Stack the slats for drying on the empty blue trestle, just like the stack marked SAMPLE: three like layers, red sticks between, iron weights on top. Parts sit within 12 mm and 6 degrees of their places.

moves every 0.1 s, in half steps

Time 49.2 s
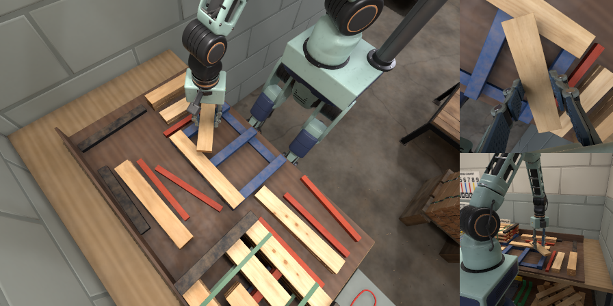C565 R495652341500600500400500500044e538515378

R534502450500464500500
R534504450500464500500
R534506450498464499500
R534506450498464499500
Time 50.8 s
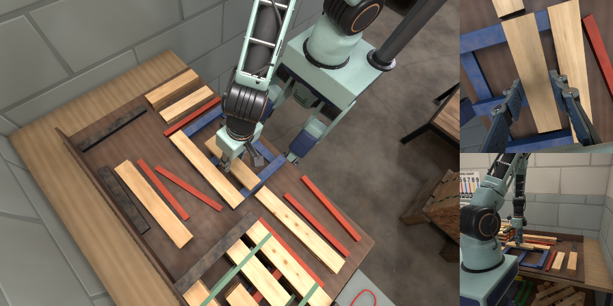C565 R515656312500600500427500432044e536520366

R502512497
R504524495
R502526497
R501522498
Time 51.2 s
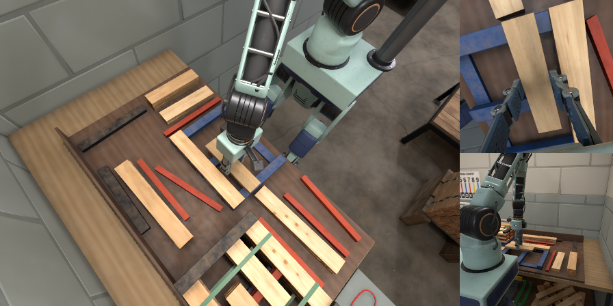C565 R515660311500600500427500432044e534522363

R500514500
R500506500502500501515
R500504500502500501509
R500502500500500500500
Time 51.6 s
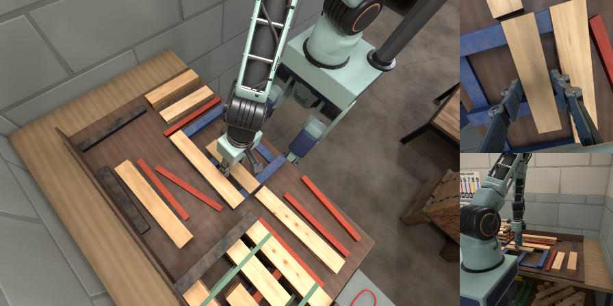C565 R515662311500600500427500432055e534523361

hold
hold
hold
R500484500
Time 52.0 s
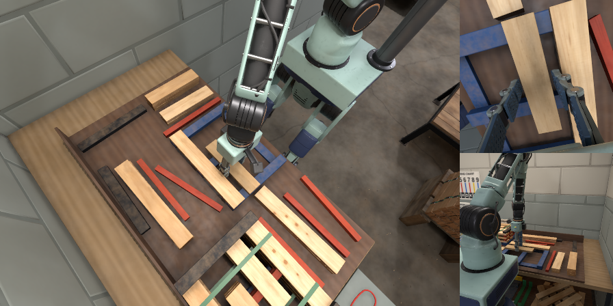C565 R515662311500600500427500432053e534523362

R498466503500504500500
R487460517500516500500
R476464534500526500506
R466474547500532500500
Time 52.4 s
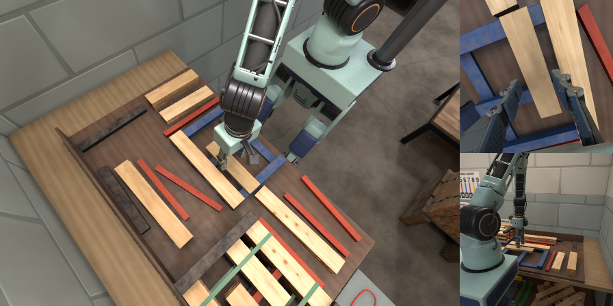C565 R513655315500600500420500440054e537518367

R459482557500536500500
R456490560500538500500
R455494561501538498500
R456496560501536498500
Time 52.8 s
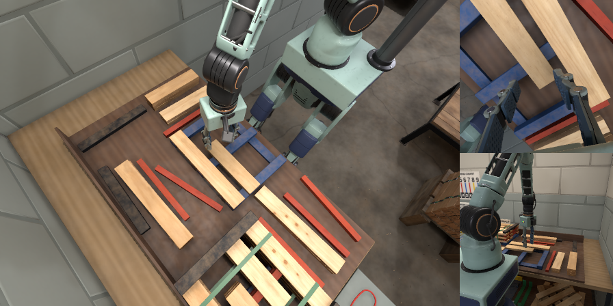C565 R503652328500600500406500465059e538516374

R453496560502538501500
R456498560502538501500
R455500561500536500500
R455500561500536500500
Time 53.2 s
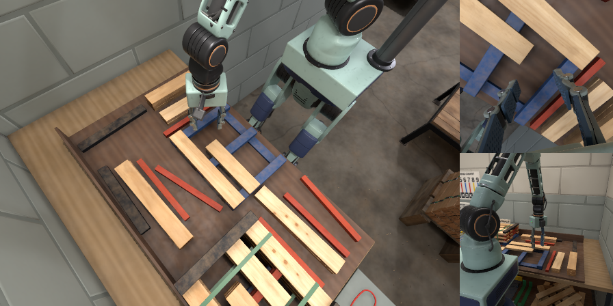C565 R493651341500600500400500493059e537515380

R456500560502536501500
R456502560502536501500
R455502561500538500500
R455502561500538500500
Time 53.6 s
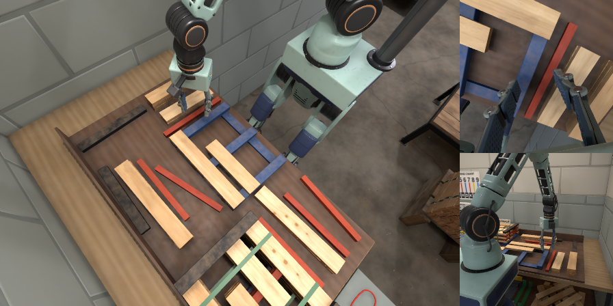C565 R484652355500600500402500521059e534516384

R455502561502538501500
R455502561502536501500
R456504560500536500500
R455504561500536500500
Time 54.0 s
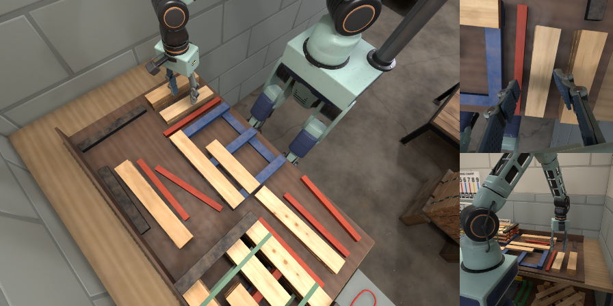C565 R474652369500600500412500548059e531518389

R455502559502536501500
R460502555502534501500
R464500550500530500500
R473500538500524500500
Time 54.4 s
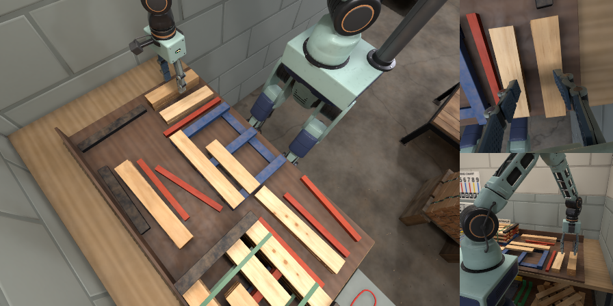C565 R465652381500600500427501569059e527521392

R480500525502516501500
R490500513502508501500
hold
hold
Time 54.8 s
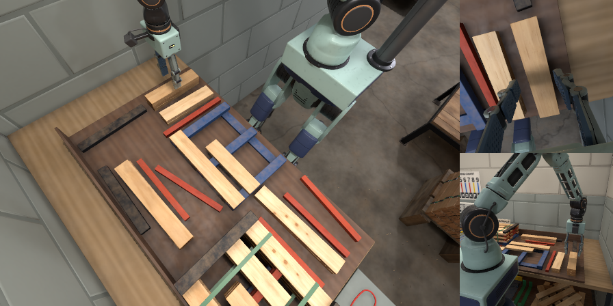C565 R462652385500600500433500574059e526522393

hold
R499520502
R496538505
R496544505
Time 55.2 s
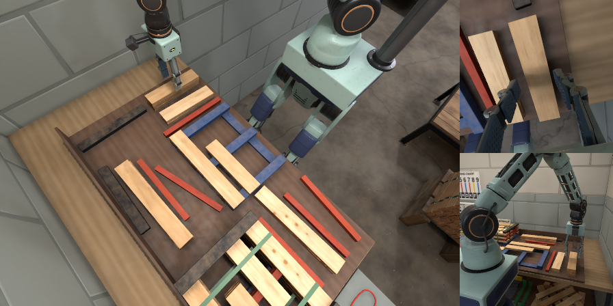C565 R462657385500600500433500574059e523524393

R499536502
R500524500
R500512500
R500504500
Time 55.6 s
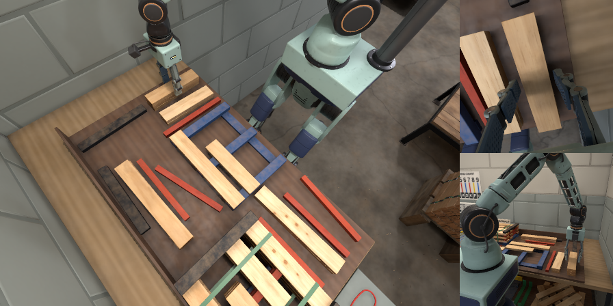C565 R462662385500600500433500574059e520527393

hold
hold
R500500500500500500483
hold
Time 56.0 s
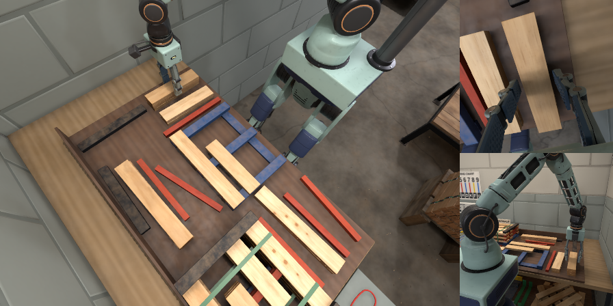C565 R462663385500600500433500574053e520527393

hold
hold
hold
hold
R500486500500500500490
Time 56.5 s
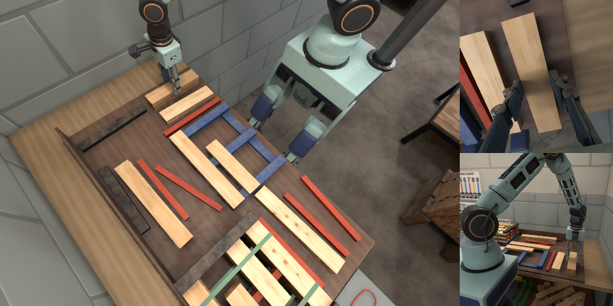C565 R462662385500600500433500574044e520527393

R501472498500502500490
R511472489500512500490
R524480478500524500500
R533486470500532500500
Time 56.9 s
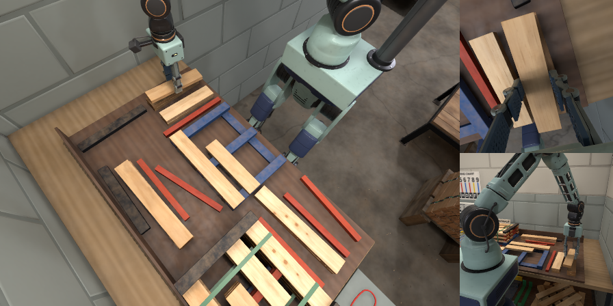C565 R465657382500600500443500582044e524523391

R537492465500536500500
R538496464501536498500
R539496462501536498500
R540496465500536500500
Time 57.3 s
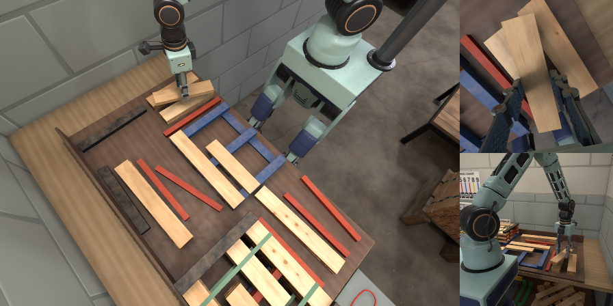C565 R474656374500600500468500595044e530519384

R540498465500536500500
R541500463500536500500
R541500463501536498500
R541498463501536498500
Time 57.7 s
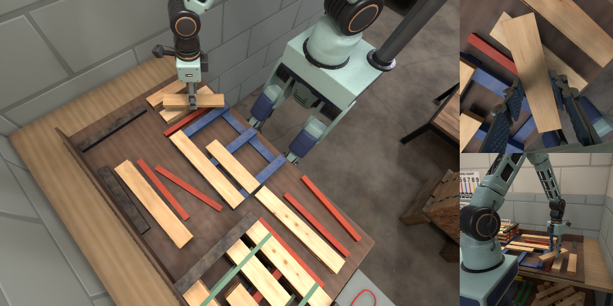C565 R483656366500600501496499600044e535517378

R538498464500536500500
R538500464500536500500
R540500465500536500500
R540500465500536500500
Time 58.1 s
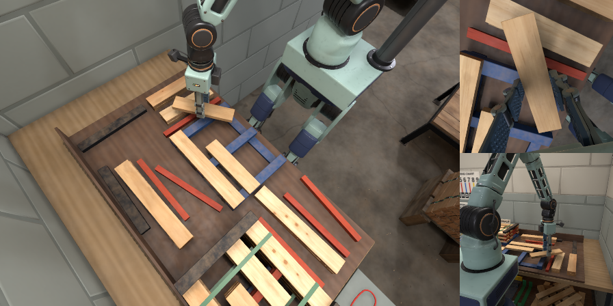C565 R491656358500600500524500597044e541515371

R541500463500536500500
R540500465500536500500
R541502463500536500500
R541502463501536498500
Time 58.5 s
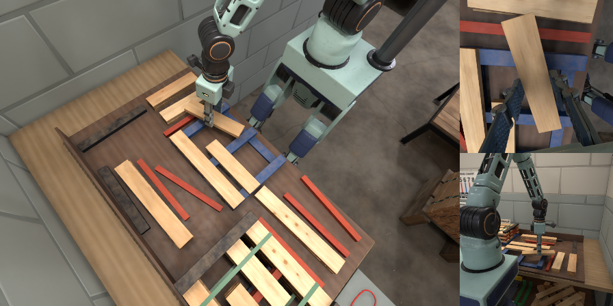C565 R500656349500600500550500587044e547513366

R538500464501534498500
R536500467498532499500
R532500472500530500500
R524500478500524500500
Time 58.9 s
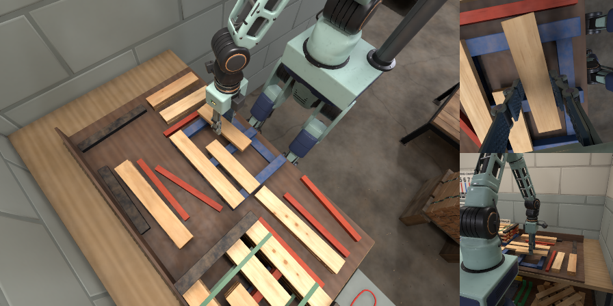C565 R508656342500600500569500572044e552513361

R518500483500516500500
R509500492
hold
hold
hold
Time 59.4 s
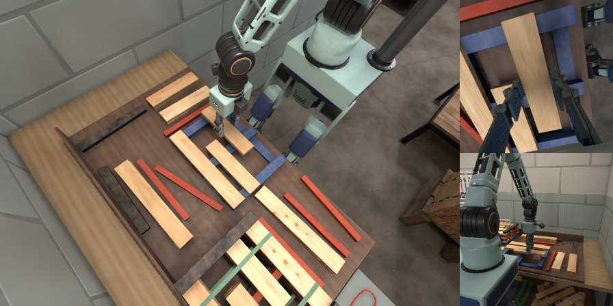C565 R510656341500600500573500569044e554512359

R498512499
R497524500500502500500
R497526500
R500522500
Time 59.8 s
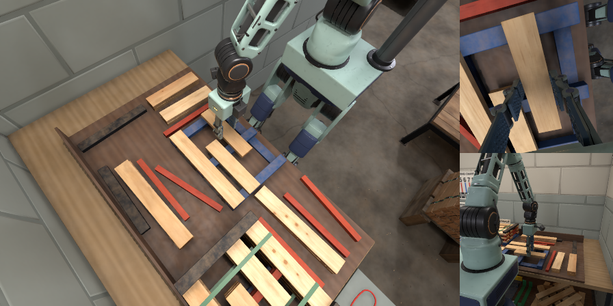C565 R509660341500600500573499568044e551515357

R500514500
R500506500500500500515
R500502500500500500509
hold
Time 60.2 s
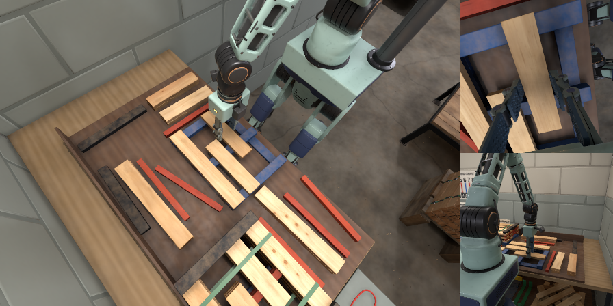C565 R509662341500600500573500568050e550516357

hold
R500500500
hold
hold
R500484500
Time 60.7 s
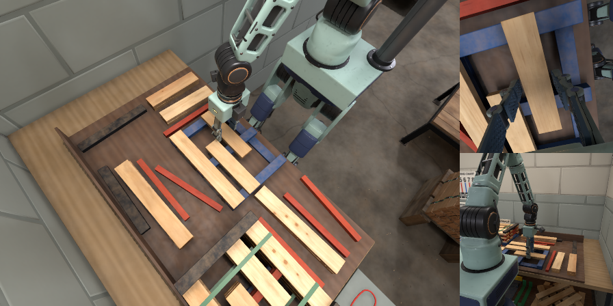C565 R509662341500600500573500568053e549516357

R497466498
R483458479
R463458456500498500506
R447470438e489512484
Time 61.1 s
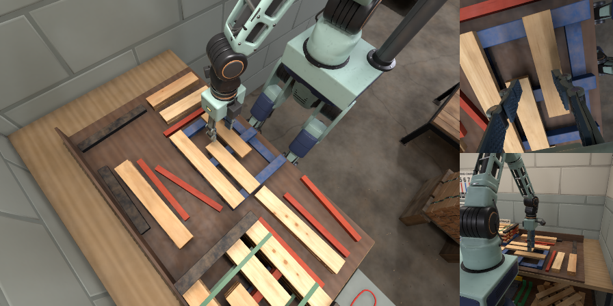C565 R504653334500600500573500569058e553513358

R437484428
R432492425
R433496420
R433500420
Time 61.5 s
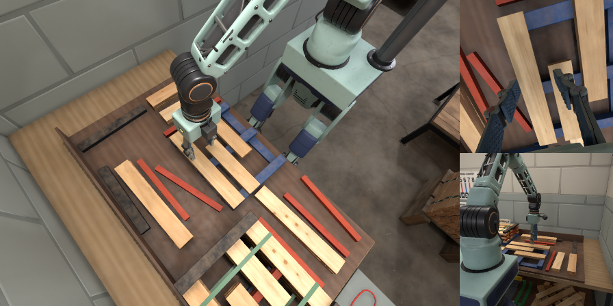C565 R489651317501600501572499569059e547521350

R432502422
R432502422499498502500
R432504422
R430504421
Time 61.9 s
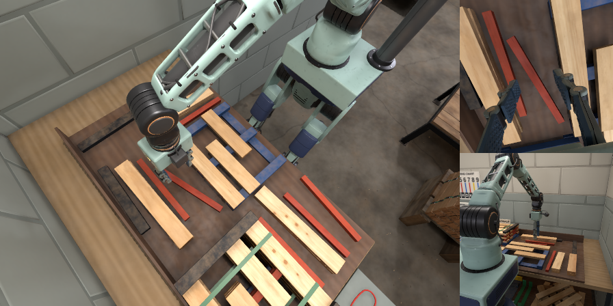C565 R474652300501600501572499570059e539534340

R432504422
R436504425
R443504436
R458502453
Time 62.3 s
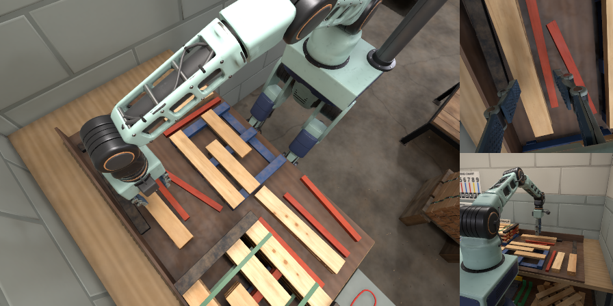C565 R461653286501600501572499570059e529553334

R472500468
R485500483
hold
R498500499499498502500
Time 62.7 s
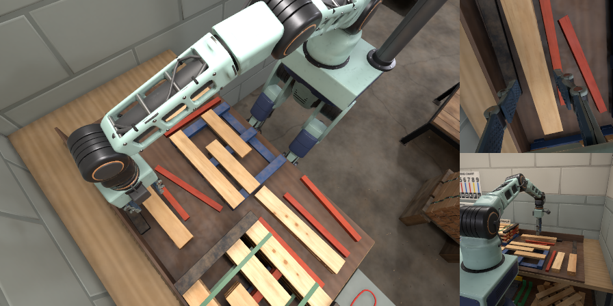C565 R458653283500600500572499570059e526560333

hold
hold
R499518504
R498538506
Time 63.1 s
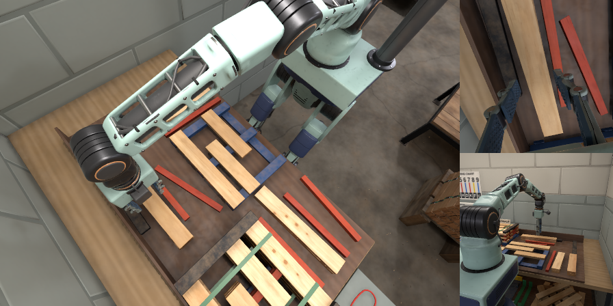C565 R458655283500600500571500570059e526560333

R498546506
R499536502
R500524500
R500514500
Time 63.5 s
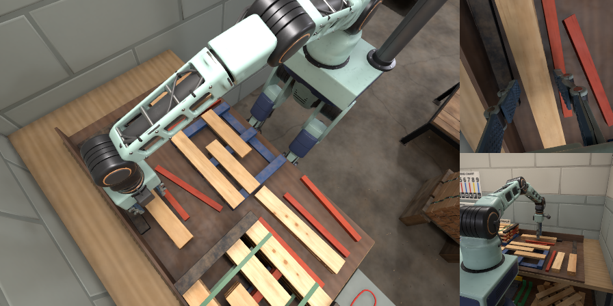C565 R458662283500600500571500570059e525564332

hold
hold
hold
R500500500500500500483
hold
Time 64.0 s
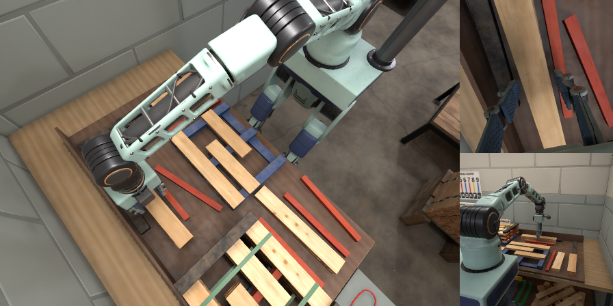C565 R458663283500600500571500570057e525564332

hold
hold
hold
hold
R500486500500500500490
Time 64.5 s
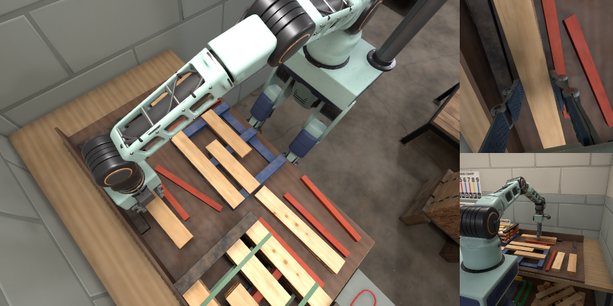C565 R458663284500600500571500570045e525564332

R505470504500500500490
R527464521500500500490
R551470542
R569474558
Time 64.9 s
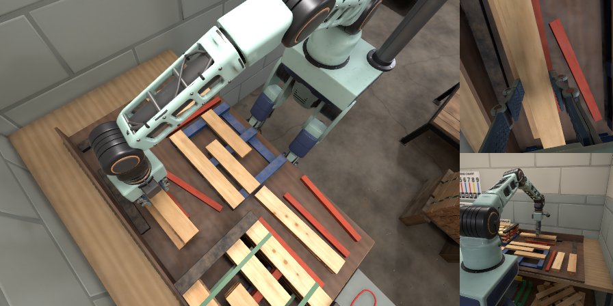C565 R464657288500600500571500570044e530551334

R580478567
R585484570
R583488569
R581490568502502497500
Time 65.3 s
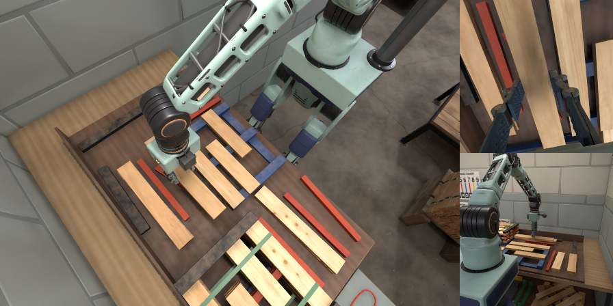C565 R481653303499600499571501570044e542531341

R583492569
R583494569
R583496569
R583498569501502498500
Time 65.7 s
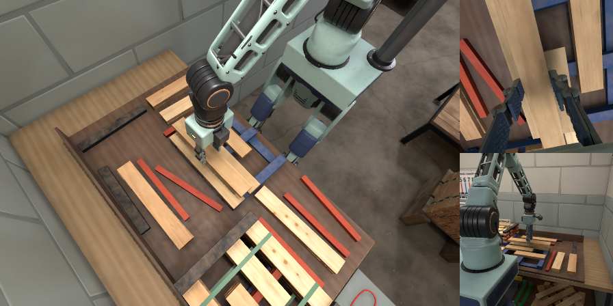C565 R500652318500600500572501570044e552518350

R582500571
R583504569
R580508567
R575512563
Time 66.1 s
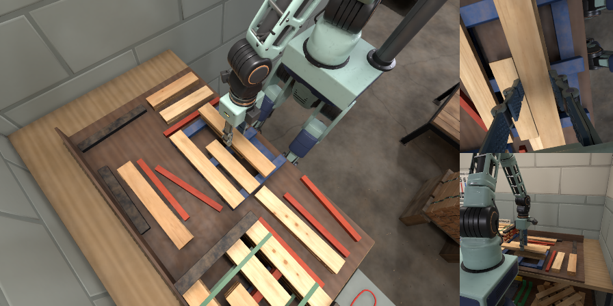C565 R518652333499600499572501569044e561510359

R567514557
R549516541
R532514527
R515508514
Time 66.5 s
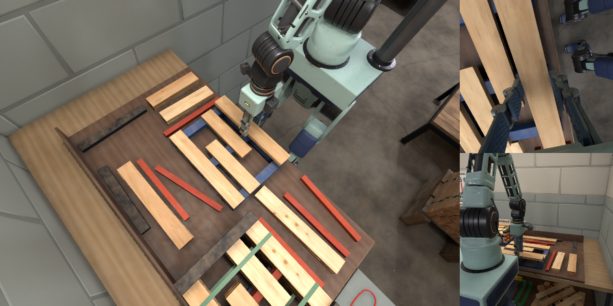C565 R529656343500600500573500569044e564507363

R505502504
hold
hold
R501512498500502500500
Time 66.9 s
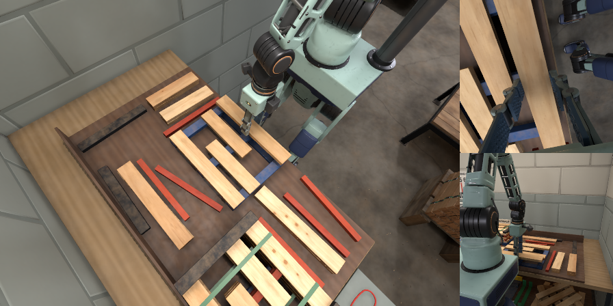C565 R530656343500600500573500569044e563507363

R501524498
R500528497
R500520500
R500512500
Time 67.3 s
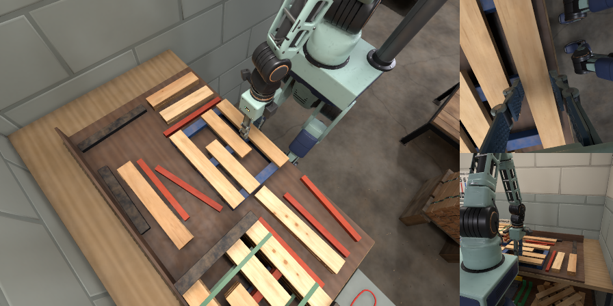C565 R530662343500600500573500568044e559510359

R500506500500500500514
R500504500500500500509
hold
hold
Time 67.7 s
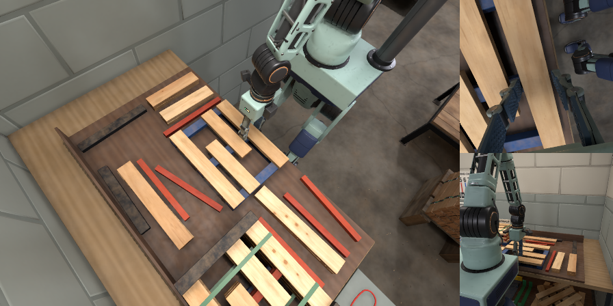C565 R530663343500600500573500568053e559511359

hold
hold
R500482500
R495462496
R479452478500496500500
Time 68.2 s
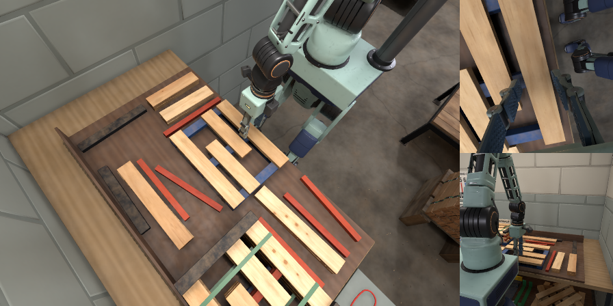C565 R529657342500600500573500569053e562509361

R456452456500492500479
R438460437500490500500
R428472426500488500500
R423484423500488500500
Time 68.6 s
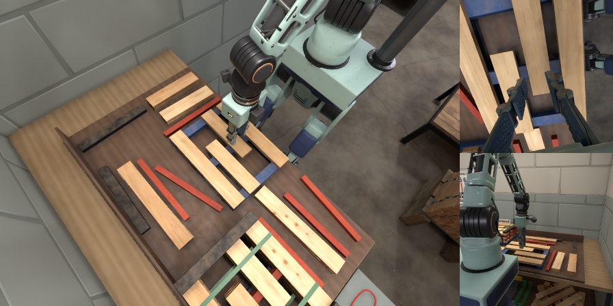C565 R515649328500600500567500574032e562510359

R423490423500488500500
R423496423500488500500
R423502423499488502500
R423512423499488502500
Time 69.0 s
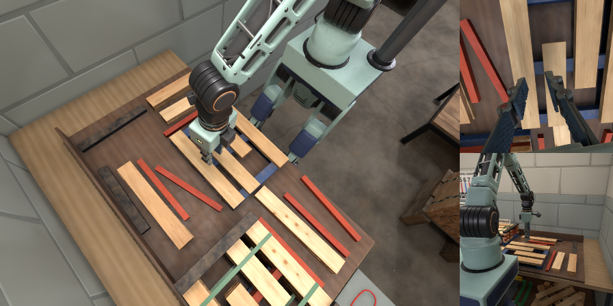C565 R498649311500600501560499580032e553518349

R425520424499488502500
R433532430499490502500
R443540443497492500500
R461538462496494502500
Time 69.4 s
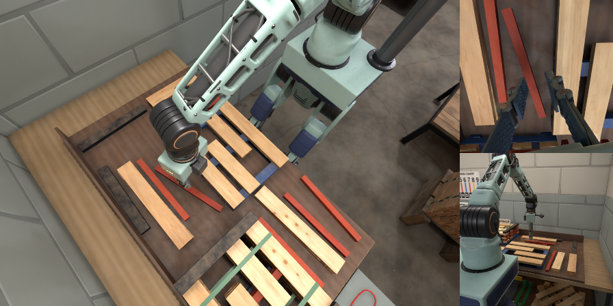C565 R484656297501600501554499584032e542533339

R479532478498494503500
R492518491
R497506498
hold
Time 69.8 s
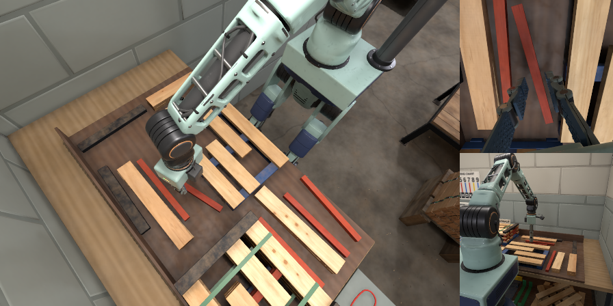C565 R482659295500600500552500585032e540537337

R500500500
R500504500
R497520500
R496538502
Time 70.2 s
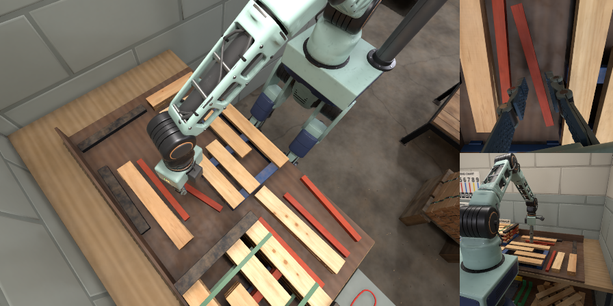C565 R482662295500600500552500585032e539538336

R496544502
R499538502
R500524500
R500514500
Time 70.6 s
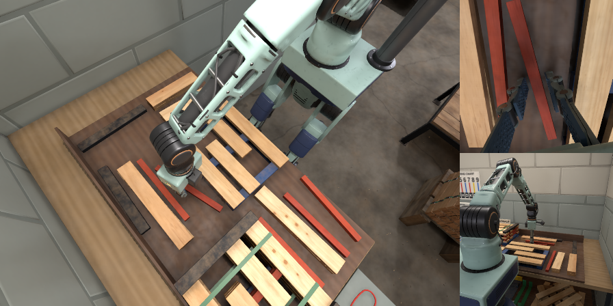C565 R481669295500600500552500585032e537543335

hold
hold
R500498500500500500483
R500500500
